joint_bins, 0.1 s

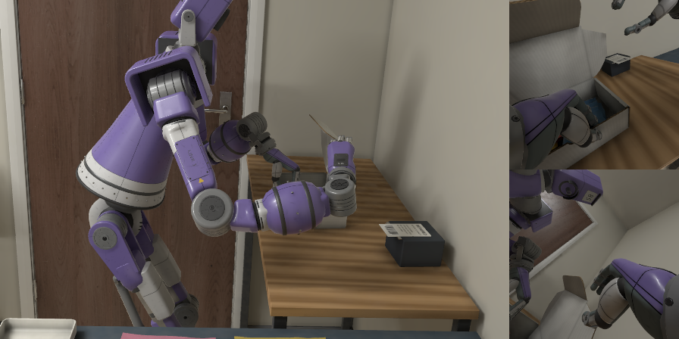R joints 42 37 -10 88 139 -73 -87, 471 -137 232, 20 90 -40, -5 41 91, 42, tips 15 18 124, 21 75 125, 4 75 125, -12 75 121. L joints 21 16 -36 138 2 -89 49, 354 6 68, 0 -34 -94, -100 0 0, 0, tips 16 -39 124, 20 -53 125, 5 -51 125, -13 -49 120. Torso joints 476. Base. Camera 222 -1705 748, 2 94 -33, 100 0 6

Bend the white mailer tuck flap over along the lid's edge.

125 132 127 133 128 139 140 111 128 128 128 128 128 128 128 128 128 128 128 128 128 128 128 128 128 128 128 0 128 128 128 128 128 128 128 128 128 128 128 128 128 128 128 128
